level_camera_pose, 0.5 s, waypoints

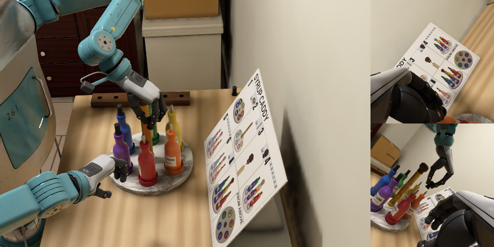R -194 833 790, 24 91 33, 55 -41 73, 30, tips 15 24 124, 24 69 125, 6 69 125. L -119 794 970, 6 100 2, -96 5 26, 4, tips 15 -37 124, 24 -56 126, 6 -57 125. Base. Camera 1026, -2 64 77, 100 4 0
R451708448524591533555459573030t500500500i500500500m500500500 L470698493506600502404505526004t500500500i500500500m500500500 B500500500

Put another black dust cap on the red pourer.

R452708448i500499500m500499500 L466702493505600502403504526000t501490497i498507498m500504498
